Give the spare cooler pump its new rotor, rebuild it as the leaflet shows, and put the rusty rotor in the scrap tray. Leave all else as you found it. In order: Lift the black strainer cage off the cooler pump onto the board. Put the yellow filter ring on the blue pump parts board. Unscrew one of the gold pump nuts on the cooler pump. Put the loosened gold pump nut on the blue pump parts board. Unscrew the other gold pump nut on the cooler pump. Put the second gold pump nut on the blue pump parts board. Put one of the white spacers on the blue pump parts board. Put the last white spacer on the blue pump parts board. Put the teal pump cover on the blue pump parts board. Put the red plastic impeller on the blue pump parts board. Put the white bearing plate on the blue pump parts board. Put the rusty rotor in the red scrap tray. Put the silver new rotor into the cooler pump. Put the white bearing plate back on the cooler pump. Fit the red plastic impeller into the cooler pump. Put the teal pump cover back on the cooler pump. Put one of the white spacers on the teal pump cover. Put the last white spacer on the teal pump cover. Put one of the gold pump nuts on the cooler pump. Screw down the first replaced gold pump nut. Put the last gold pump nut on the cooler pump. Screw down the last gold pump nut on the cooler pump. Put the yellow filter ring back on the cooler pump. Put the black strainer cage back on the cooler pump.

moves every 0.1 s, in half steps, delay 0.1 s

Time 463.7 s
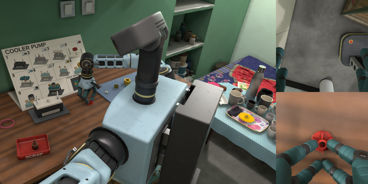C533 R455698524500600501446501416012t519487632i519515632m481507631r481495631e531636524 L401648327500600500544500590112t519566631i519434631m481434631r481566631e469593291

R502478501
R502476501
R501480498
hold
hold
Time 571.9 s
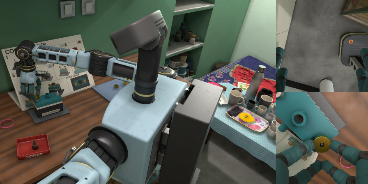C533 R400674488500600501493501400019t519483631i519518630m481506629r481494629e476624485 L401648327500600500544500590112t519566631i519434631m481434631r481566631e470592291

R508498507500558500500
R508498507500558500500
R508498507500558500500i501486495
R510498508500558500500t500511496i501486495
R511498506500558500500i501487495
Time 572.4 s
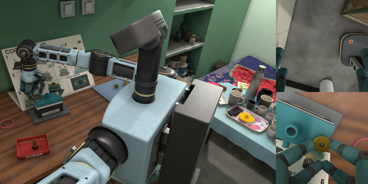C533 R400674490501600501447501415019t519483631i519518630m481506629r481494629e476624485 L401648327500600500544500590112t519566631i519434631m481434631r481566631e470592291

R511498506499558502500i501487495
R511498504499558502500i502487495e506514513
R511498504499552502500i502487495
R509498503500542500500i502487495
R508498501500528500500i502486495
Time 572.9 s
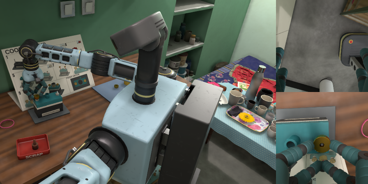C533 R402674492501600501416501446019t518483631i519518630m481506629r481494629e478626488 L401648327500600500544500590112t519566631i519434631m481434631r481566631e470593291

Ri502486495
R504498499500506500500i502486495
Ri502486495
Ri502486495
Ri502486495
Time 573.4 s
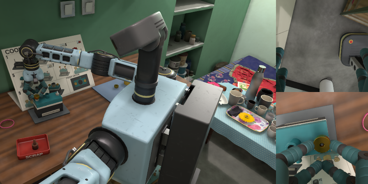C533 R402674492501600501411501454019t518483631i519518630m481506629r481494629e478627489 L401648327500600500544500590112t519566631i519434631m481434631r481566631e470593291

Ri502486495
Ri502486495
Ri502486495
Ri502486495
Rt500505498i501493498m500494497r500506497
Rt500501500i500501500m500499500r500499500
Rt500498500i500502500m500502500r500498500
Rt500496500i500504500m500504500r500496500
Rt500490500i500510500m500516501r500485501
Rt500489500i500509500m500517501r500484501
R504500501t500495500i500504500m500515501r500486501
Rt500501500
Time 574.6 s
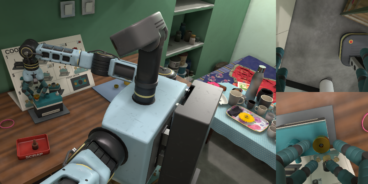C533 R402674491501600501411501454037t518473631i519526631m481517630r481482630e478626489 L401648327500600500544500590112t519566631i519434631m481434631r481566631e470593291

R503500499500490500500r500496500
R499498497500470500500
R496498494500442500500
R493498489500414500500
R494498487500396500500m500501500
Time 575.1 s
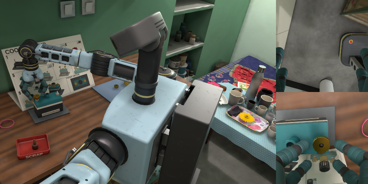C533 R402674491501600501420501440036t518474631i519527631m481525631r481475631e478626488 L401648327500600500544500590112t519566631i519434631m481434631r481566631e470593291

R495498485500386500500
R498500482500384500500
R500500481500384500500
R505500480500384500500
R506498483500384500500
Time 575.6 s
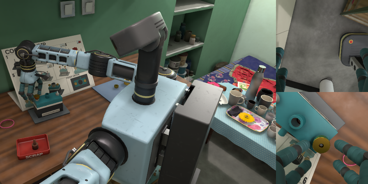C533 R400674488500600501493501400036t518474631i519526631m481526631r481474631e476625485 L401648327500600500544500590112t519566631i519434631m481434631r481566631e470593291

R510500484500384500500
R514498486499384497500
R517500487499384497500
R519498488500384500500
R522500491500384500500
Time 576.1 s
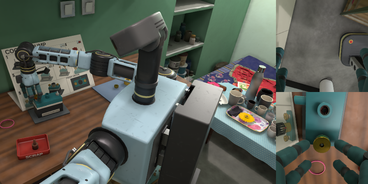C533 R401674484500600501574501432036t518474631i519526631m481526631r481474631e477625487 L401648327500600500544500590112t519566631i519434631m481434631r481566631e470593291

R523498495500384500500
R522498499499384497500
R523498502499384497500
R522500504498384499500
R520500509500384500500
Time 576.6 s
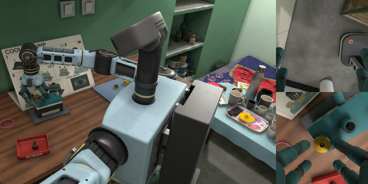C533 R405674483500600501599500516036t518474631i519526631m481526631r481474631e481626493 L401648327500600500544500590112t519566631i519434631m481434631r481566631e470593291

R518500510500394500500
R514498509500414500500
R510498508498442499500
R505498504498470499500
hold
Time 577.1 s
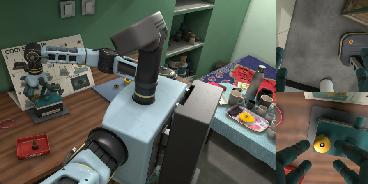C533 R408674484499600500562500578036t518474631i519526631m481526631r481474631e484626497 L401648327500600500544500590112t519566631i519434631m481434631r481566631e470593291

R504498501500498500500
hold
R504500501
Rt500505500i500496500m500496500r500504500
hold
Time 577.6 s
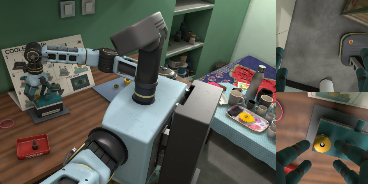C533 R408674485500600500558500581036t518474631i519526631m481526631r481474631e484626498 L401648327500600500544500590112t519566631i519434631m481434631r481566631e470593291

Rt500505500i500496500m500496500
Rt500505500i500496500m500496500r500504500
Rt500505500i500496500m500496500r500504500
Rt500505500i500496500m500496500r500504500
Rt501500500i500499501m500496501r500504501
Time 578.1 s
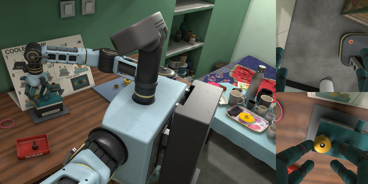C533 R408674485500600500558500581024t518481631i519521631m481521631r481480631e484626497 L401648327500600500544500590112t519566631i519434631m481434631r481566631e470593291

Rt500499499i500501500m500496500r500504500
R502498501500506500500m500496500r500504500
R501498498500514500500m500495500r500505500
R499498497500528500500m500495500r500505500
R498498495500542500500t500499500m500495500r500505500
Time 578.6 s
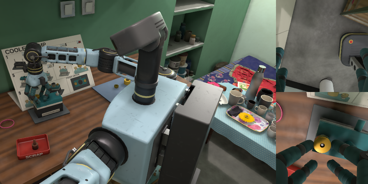C533 R408674485500600500561500579025t518481631i519522631m481515631r481485631e483626497 L401648327500600500544500590112t519566631i519434631m481434631r481566631e470593291

R498498495500552500500m500495500r500505500
R498500495500558500500m500495500r500505500
R495500496501558503500m500495500r500505500
R493500495501558503500m500495500r500505500
R493498495500558500500t500502500i500496500m500497499r500503499
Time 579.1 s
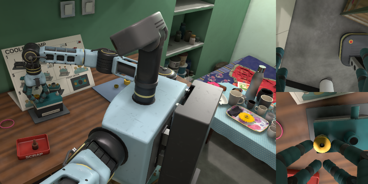C533 R406674484500600500586500551026t518480631i519522631m481508631r481492631e482626495 L401648327500600500544500590112t519566631i519434631m481434631r481566631e470593291

R494498498500558500500t500506498i500490497m500491495r500508495
R494498498500558500500t500504500i500495500m500497499r500503499
R494500500499556502500t500499501i500499500m500499500r500501500
R492498499499556502500t500503499i500494498m500493497r500507497
R493500502502558501500t500508497i500487495m500487493r500513493
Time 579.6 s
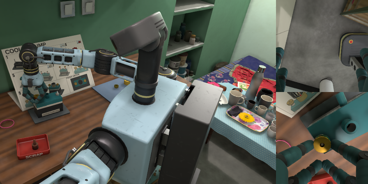C533 R404674483500600500600500508023t518481631i519520631m481507631r481493631e480626492 L401648327500600500544500590112t519566631i519434631m481434631r481566631e470593291

R493500502502558501500t500510496i500483494m500483492r500517492
R494500504502558501500m500484492r500516492
R494498504499558502500
R496498505499558502500
R495498507499558502500t501507498i500488496m500487494r500513494
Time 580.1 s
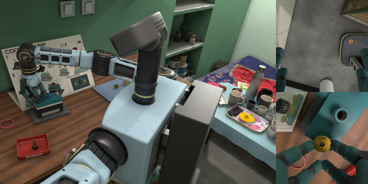C533 R402674483500600501593501464020t518483630i519518630m481506631r481495631e478625489 L401648327500600500544500590112t519566631i519434631m481434631r481566631e470593291

R497498508500558500500t501504499i500493498m500492496r500508496
R497498508500558500500t500506498i500492497m500490495r500510495
R497498508500556500500i500490496m500488494r500512494
R499498508502556501500t500509497i500488496m500486493r500514493
R499498508502558501500i500487495m500485492r500515492
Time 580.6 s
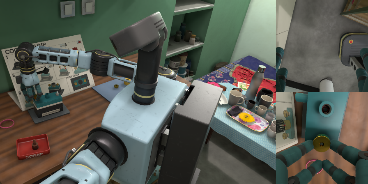C533 R401674484500600501568501427020t518482630i519518630m481506631r481494631e477625487 L401648327500600500544500590112t519566631i519434631m481434631r481566631e470593291

R499498510502558501500t501510497i500486495m500484492r500516492
R500498511500558500500
R503498510499558502500
R503498510499558502500
R505498510500558500500
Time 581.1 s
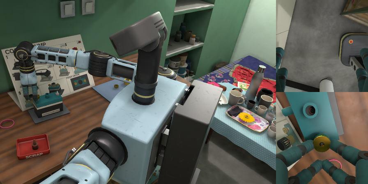C533 R399674486500600501529501404020t519482630i519518630m481506631r481495631e476624484 L401648327500600500544500590112t519566631i519434631m481434631r481566631e470593291

R505498510500558500500
R507498509500558500500
R507498509500558500500
R509498510500556500500
R510498508500556500500
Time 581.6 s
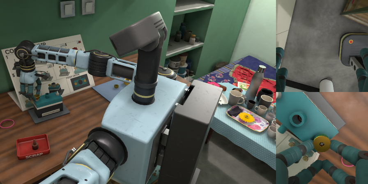C533 R399674489500600501484501401019t519482630i519518630m481506631r481495631e476624484 L401648327500600500544500590112t519566631i519434631m481434631r481566631e470593291

R510498508500558500500
R511498506500558500500
R513498507500558500500
R513498505499558502500e504512512
R513498505499558502500e506514513 Le496500501
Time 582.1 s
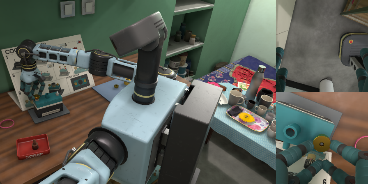C533 R400674491501600501443501418020t519482630i519518630m481506631r481495631e476624485 L401648327500600500544500590112t519566631i519434631m481434631r481566631e470593291

R514498503500556500500
R514498503500552500500
R513498500500542500500
R511498500500528500500
R508498496500514500500
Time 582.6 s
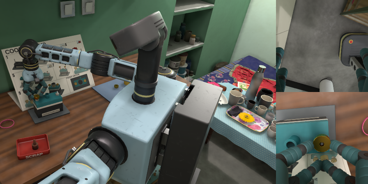C533 R402674492501600501414501448019t519482630i519518630m481506631r481495631e478626489 L401648327500600500544500590112t519566631i519434631m481434631r481566631e470593291

hold
R506498496
hold
hold
R504498499500500500500
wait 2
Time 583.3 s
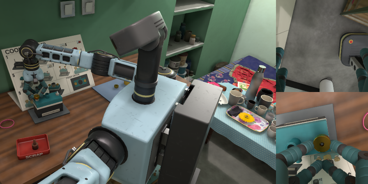C533 R402674492501600501411501455019t519482630i519518630m481506631r481495631e478627489 L401648327500600500544500590112t519566631i519434631m481434631r481566631e470593291

hold
R504498499500500500500
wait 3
Rt500507498i500490497m500489495r500511495
Rt500502499i500497499m500497498r500503498
Rt500499500i500501500m500501500r500499500
Rt500497500i500503500m500503500r500497500
Rt500495500i500505500m500506500r500494500
Rt500488500i500512500m500518500r500482500
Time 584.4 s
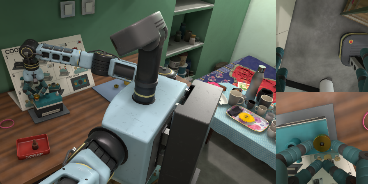C533 R402674492501600502411502455023t519481631i519520631m481508631r481493631e478626489 L401648327500600500544500590112t519566631i519434631m481434631r481566631e470593291

R504500501t500491500i500509500r500483500
Rt500498500i500503500
Ri500498500
Rm500503500r500497500
R503498499500494500500
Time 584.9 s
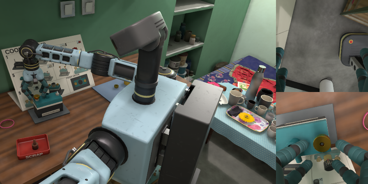C533 R402674492501600502411502455039t519473631i519528631m481525631r481476631e478626489 L401648327500600500544500590112t519566631i519434631m481434631r481566631e470593291

R501498496497476501500
R499498491497452501500
R496498488500424500500
R492500487500402500500
R493498485500390500500
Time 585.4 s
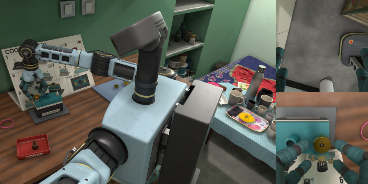C533 R402674491501600501421501439036t519474631i519526631m481526631r481474631e478626488 L401648327500600500544500590112t519566631i519434631m481434631r481566631e470593291

R495498483500384500500
R500498483500384500500
R502500482500384500500
R507500481500384500500
R509500482500384500500
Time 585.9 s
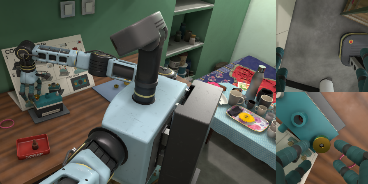C533 R400674488500600501503501400036t519474631i519526631m481526631r481474631e476625485 L401648327500600500544500590112t519566631i519434631m481434631r481566631e470593291

R512498483501384498500
R515498486501384498500
R517498487500384500500
R520500492498384499500
R521500495498384499500
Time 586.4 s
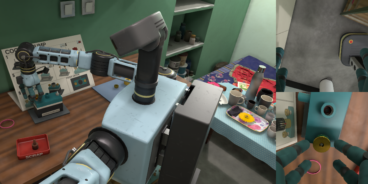C533 R401674484500600502580501441036t519474631i519526631m481526631r481474631e478626488 L401648327500600500544500590112t519566631i519434631m481434631r481566631e470593291

R522498497499384497500
R523498500500384500500
R522498504500384500500
R523500508500384500500
R519498511499388497500
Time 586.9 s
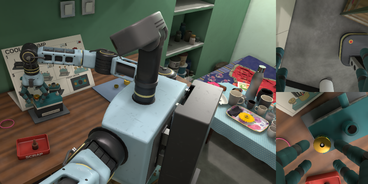C533 R405674483499600501596501526036t519474631i519526631m481526631r481474631e481626494 L401648327500600500544500590112t519566631i519434631m481434631r481566631e470593291

R516498510499406497500
R512498508500428500500
R509500505500458500500
hold
hold
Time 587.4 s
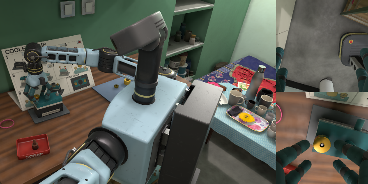C533 R408674485500600501560500580036t519474631i519526631m481526631r481474631e484626498 L401648327500600500544500590112t519566631i519434631m481434631r481566631e470593291

R502498501
hold
hold
Rt500504500i500495500m500495500r500505500
hold
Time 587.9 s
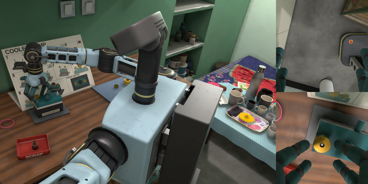C533 R408674485500600500558500581036t519474631i519526631m481526631r481474631e484626497 L401648327500600500544500590112t519566631i519434631m481434631r481566631e470593291

Rt500504500m500495500r500505500
Rt500504500i500496500m500495500r500505500
Rt500504500i500496500m500495500r500505500
Rt500504500i500496500m500495500r500505500
Rt500504500i500496500m500495500r500505500
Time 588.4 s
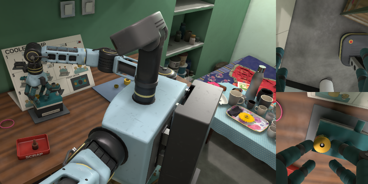C533 R408674485500600500558500581023t519481631i519520631m481518631r481482631e484626497 L401648327500600500544500590112t519566631i519434631m481434631r481566631e470593291

Rt500499500i500501500m500495500r500505500
R502500501500502500500t500499500i500501500m500495500r500505500
R503500499500512500500m500495500r500505500
R501500498500522500500m500495500r500505500
R499500496499538502500m500495500r500505500
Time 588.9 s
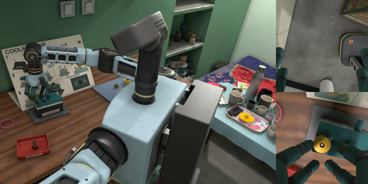C533 R408674485500600501561500579024t519480631i519520631m481512631r481489631e483626497 L401648327500600500544500590112t519566631i519434631m481434631r481566631e470593291

R498498495499548502500m500495500r500505500
R496498494499556502500m500495500r500505500
R495498496500558500500t500503499i500495498m500496498r500503498
R493498495500558500500t500507498i500488496m500491495r500509495
R493498495500558500500t500511496i500483494m500486492r500514492
